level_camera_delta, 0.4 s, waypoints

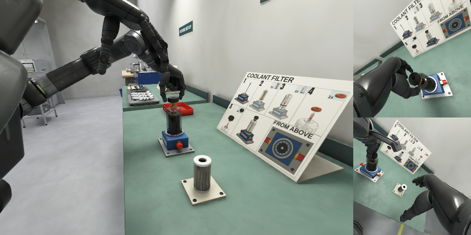R -90 14 370, 0 100 0, 96 0 29, 96, tips 15 -12 123, 21 106 124, 4 106 125, -13 107 122, -28 104 102. L -17 133 630, 0 100 1, -85 0 -52, 31, tips 14 -15 124, 15 -79 126, 6 -43 74, -10 -40 66, -22 -40 59. Camera 1183, -1 32 95, 100 3 0

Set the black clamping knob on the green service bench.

R500500500500500500500 L501500499500505500501t500500500i500500500m500499499r500499500l500500500
